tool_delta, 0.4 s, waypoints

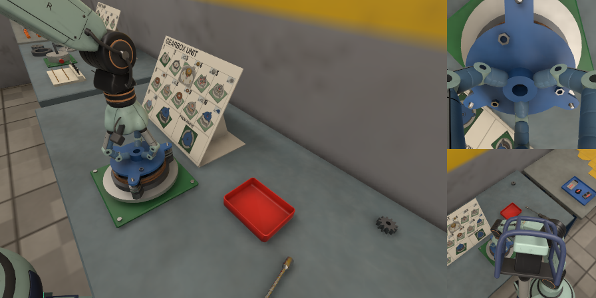R -207 377 439, 1 100 0, -93 0 37, 31, tips 0 -25 132, 19 12 132, -20 11 132. Base. Camera 465, 2 62 78, 100 -3 0

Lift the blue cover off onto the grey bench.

R498498485500500500485t500512493i483490487m518490487
